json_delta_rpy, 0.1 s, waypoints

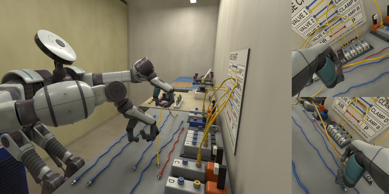R 799 -232 78, -1 0 -100, 91 42 -1, 15, tips 23 33 133, 26 82 135, 9 55 93. L 827 48 160, 5 1 -100, -100 -4 -5, 0, tips 25 -47 133, 28 -65 135, 9 -56 79. Base. Camera 1027 -892 433, -30 93 -22, 95 32 1

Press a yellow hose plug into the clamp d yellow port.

{"right": {"position": {"x": -0.1, "y": 1.4, "z": -0.1}, "thumb": {"thumb_x": 0.1, "thumb_y": 0.1, "thumb_z": -0.1}, "index": {"index_x": 1.0, "index_y": -3.0, "index_z": -0.9}, "middle": {"middle_x": -0.8, "middle_y": 0.0, "middle_z": -0.7}}, "left": {"position": {"x": 0.2, "y": -0.8, "z": 30.2}, "rotation": {"roll": 0.2, "pitch": 0.2, "yaw": 1.9}, "grip": 0.01, "thumb": {"thumb_x": 0.7, "thumb_y": -7.7, "thumb_z": -3.8}, "index": {"index_x": 1.2, "index_y": 6.6, "index_z": -3.6}, "middle": {"middle_x": 0.0, "middle_y": 0.7, "middle_z": 0.0}}, "base": {"forward": 0.7, "left": -0.2, "turn_left": 0.0}}
